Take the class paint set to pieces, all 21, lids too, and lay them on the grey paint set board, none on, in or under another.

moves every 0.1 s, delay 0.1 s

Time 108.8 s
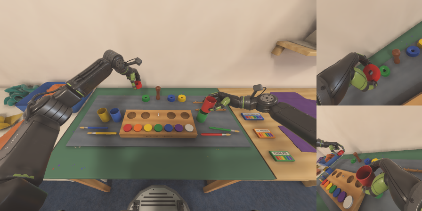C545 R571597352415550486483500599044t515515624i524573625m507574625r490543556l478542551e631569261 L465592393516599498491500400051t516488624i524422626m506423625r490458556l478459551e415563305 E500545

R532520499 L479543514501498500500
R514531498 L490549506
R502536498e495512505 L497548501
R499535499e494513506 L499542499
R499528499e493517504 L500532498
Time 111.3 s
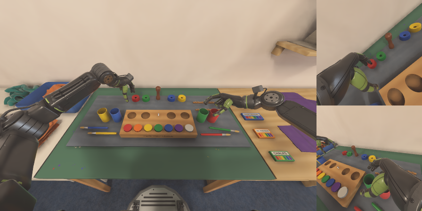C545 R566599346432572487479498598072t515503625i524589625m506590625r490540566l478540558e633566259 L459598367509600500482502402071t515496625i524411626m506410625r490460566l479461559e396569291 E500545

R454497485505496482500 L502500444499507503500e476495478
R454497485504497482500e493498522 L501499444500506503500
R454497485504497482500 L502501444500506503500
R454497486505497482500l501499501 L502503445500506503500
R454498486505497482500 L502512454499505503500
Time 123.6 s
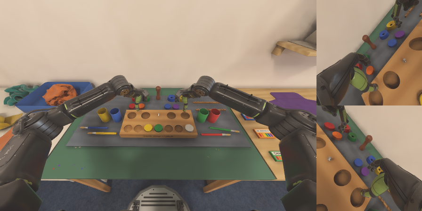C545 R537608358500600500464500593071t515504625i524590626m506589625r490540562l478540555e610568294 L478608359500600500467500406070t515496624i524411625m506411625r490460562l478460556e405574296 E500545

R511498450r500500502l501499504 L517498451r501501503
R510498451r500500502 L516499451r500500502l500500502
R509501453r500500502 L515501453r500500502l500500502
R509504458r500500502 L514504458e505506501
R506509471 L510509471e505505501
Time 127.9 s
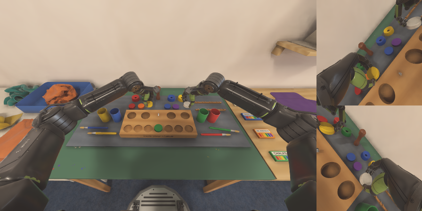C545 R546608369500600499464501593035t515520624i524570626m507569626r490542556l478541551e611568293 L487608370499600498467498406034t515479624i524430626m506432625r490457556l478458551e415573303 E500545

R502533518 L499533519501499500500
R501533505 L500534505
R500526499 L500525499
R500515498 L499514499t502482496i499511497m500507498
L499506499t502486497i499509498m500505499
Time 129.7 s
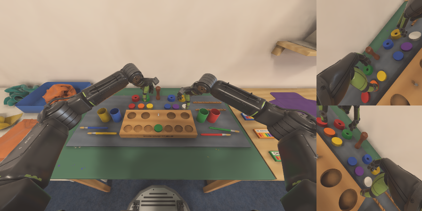C545 R536609365500600500464500593072t515503625i524590626m507590626r490541561l478540557e606570297 L485597376500600500468500405070t515496624i524411626m506411625r490458561l478461556e417567305 E500545

R462497460r500500502 L468475467499496496500r500501503
R462497459r500500502l500500501 L463483462499496496500r500500502
R462497460r500500502l500500501e482502512 L462488460498496496500l500500501
R463497460r500500502 L463490460498496496500r500500501
R465499461 L463490460498496496500
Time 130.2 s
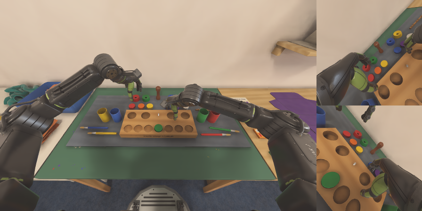C545 R517608344501600500464500593071t515504625i523589626m507590626r490541565l478539559e598572302 L468586358507600499475501403071t515497624i524411626m506411625r490460565l479461559e396566292 E500545

R466502463 L463489460497496496500e462493462
R473506471 L464490461497496496500
R483511482 L466490463498496496500
R493511491 L472491468498496497500
R499505496 L481493476498497498500
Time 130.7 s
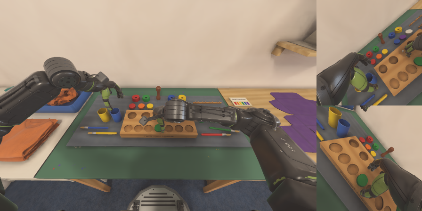C545 R503612329501600500464500593071t515504625i523589626m507590626r490541565l478539559e588576306 L449581338515599498482500402071t515497624i524411626m506411625r490460565l478461560e379562270 E500545

L490496486
L496498494
L499499499500500500500
hold
hold
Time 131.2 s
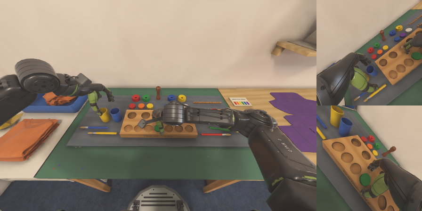C545 R503612329501600500464501593071t515504625i523589626m507590626r490541565l478539559e588577306 L445579333516599497484499401071t515497624i524411626m506411625r490460565l478461560e377561266 E500545

hold
R501499499
R502499499 L502498498
hold
L502499499
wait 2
R501500499t500505500i500496500m500494500
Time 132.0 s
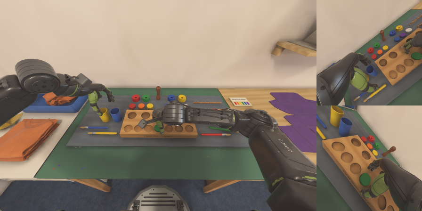C545 R503612329501600500464501593071t515504625i523589626m507590626r490541565l478539559e588577306 L445579333516599497484499401071t515497624i524411626m506411625r490460565l478461560e377561266 E500545

R502506500t500511500i500490500m500488500
R503512500t500511500i500489500m500488500
R502509500t500510500i500489500m500488500
Rt500510500i500488500m500488500
Rt500509500i500489500m500494500
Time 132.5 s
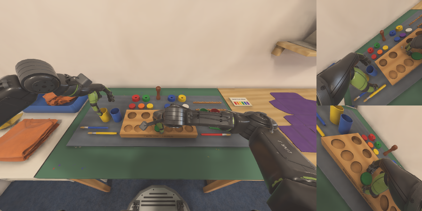C545 R503616329501600500464500593041t515518625i524574626m507573626r490541565l478539559e589578305 L445579333516599497484499401071t515497624i524411626m506411625r490460565l478461560e377561266 E500545

Rt500509500i500493500m500494500
Rt500503499i500497499m500496499
Rt501511497i499494498m499493497r500500498l501500498
Rt502518495i499490497m499490496r500500497
Rt502519495m499490496l501500497
Rt502520495i499489497m500489496r500500497
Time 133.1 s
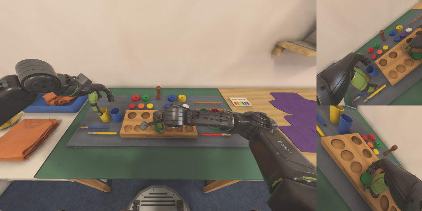C545 R503616329501600500464500593035t515521624i524571625m506570625r490541563l479539557e589578305 L445580332516599497484499401071t515497624i524411626m506411625r490460565l478461560e377561266 E500545

Rm500489497l500500498
R501499498r500500497l500500498
R501493498l500500498
R501486499i498488498r499500497l500501498
R501476502
R501472509r500501498l500501498
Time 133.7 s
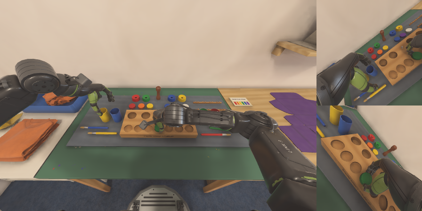C545 R504612329501600500464501593035t515521624i524570626m506569625r490540559l479540554e588576306 L445580332516599497484499401071t515497624i524411626m506411625r490460565l478461560e377561266 E500545

R501480527
R501491545
R501498553t501521495i499489497r499501499l500501499
R501500554e492494505
R501502553501500501500e488494506
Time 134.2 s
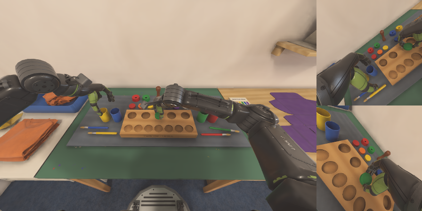C545 R503606349501600499464501593035t515520624i524570626m506569625r490542557l478541552e585571308 L445580333516599497484499401071t515497624i524411626m506411625r490460565l478461560e377561266 E500545

R501504553t501520495r500501499e485496506
R501509551501500501500
R501517545
R501529527
R501536511
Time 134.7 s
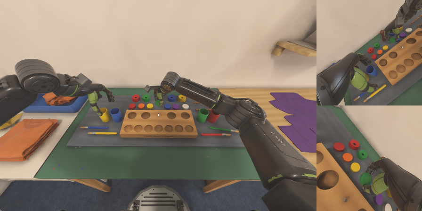C545 R503610374500600499464501593035t515520624i524570626m506569625r490543556l478542551e577571311 L445579332516599497484499401071t515497624i524411626m506411625r490460565l478461560e377561266 E500545

R501531502
R500519499
R500509498
hold
hold
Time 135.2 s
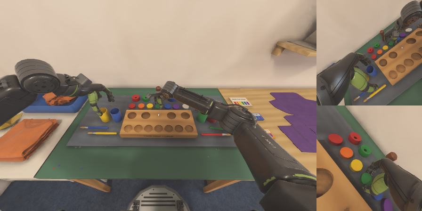C545 R503623377500600500464500593035t515520624i524569625m506569625r490543556l478542551e575577310 L445579332516599497484499401071t515497624i524411626m506411625r490460565l478461560e377561266 E500545

Rt501516497i498492498m500493497
R501499499t500505499i499497499m500497499
R501489499t500499500i500501500m500501500
R501476499t500497500i500503500m500503500e502486504
R501460499t500496500i500505500m500505500
R502451499t500484500i500518500m500519500r500500503l501498502
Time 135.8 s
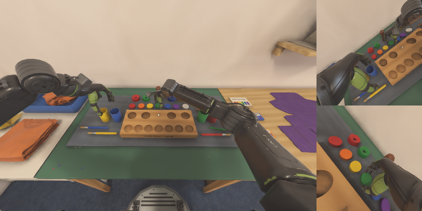C545 R503616377500600500464500593040t514517624i524572625m506571625r490543556l478542551e576572311 L445579332516599497484499401071t515497624i524411626m506411625r490460565l478461560e377561265 E500545

R505447496t500483500i500521500m500522500r500499504l500499503
R510449492500501501500i500515500m500516500r500498507l501498506
R521458484499502502500t501495500r500500504
R533469476499503503500r500500503l500500503e536488490
R540479470499503503500r500500502l500500502
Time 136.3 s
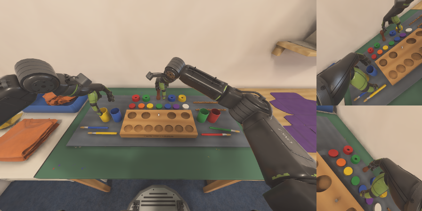C545 R509592372498600500466500594079t515500624i524593626m506593626r490541563l479539557e586562310 L445579332517599497484499401071t515497624i524411626m506411625r490460565l478461560e377561266 E500545

R543486467499503503500r500500502
R543490466498504503500t500501500r500500502
R543490467498504504500l500500501
R543491467498503504500r500499501
R544491466498503503500r500499501
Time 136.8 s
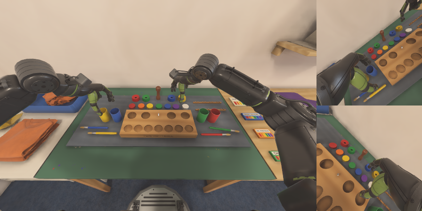C545 R531585355491600499473499596078t515500624i524593626m506593626r490541565l478539559e609563296 L445579332517599497484499401071t515497624i524411626m506411625r490460565l478461560e377561266 E500545

R544491466498504503500
R543491467498504503500l501500500e538492457
R541491468499503503500
R538491470499503503500
R529493477498502503500
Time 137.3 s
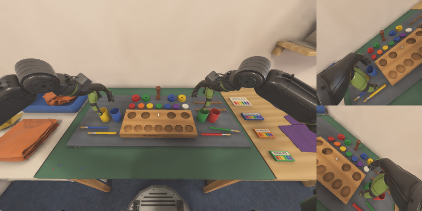C545 R552581340486599498478499598078t515501624i524593626m506593626r490540566l479539560e625560278 L445579332516599497484499401071t515497624i524411626m506411625r490460565l478461560e376561266 E500545

R520495484499501502500
R510497492
hold
R500500499499501500500
hold
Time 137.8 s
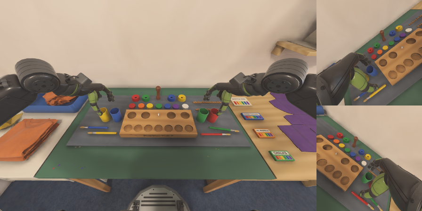C545 R561579333483598497481500598078t515501624i524593626m506593626r490540566l479539560e632557266 L445579333516599497484499401071t515497624i524411626m506411625r490460565l478461560e376561266 E500545

R500499499
hold
hold
hold
hold
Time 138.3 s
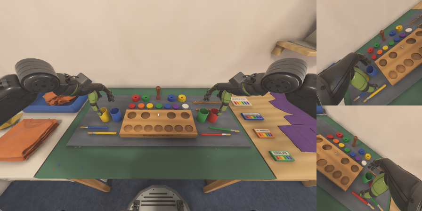C545 R561579333483598496481500598078t515501624i524593626m506593626r490540566l479539560e632557267 L445579333516599497484499401071t515497624i524411626m506411625r490460565l478461560e376561266 E500545

hold
hold
hold
hold
hold
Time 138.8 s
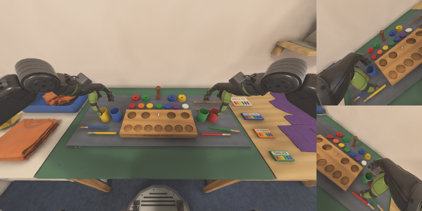C545 R561579333483598496481500598078t515501624i524593626m506593626r490540566l479539560e632557267 L445579333516599497484499401071t515497624i524411626m506411625r490460565l478461560e377561266 E500545

done
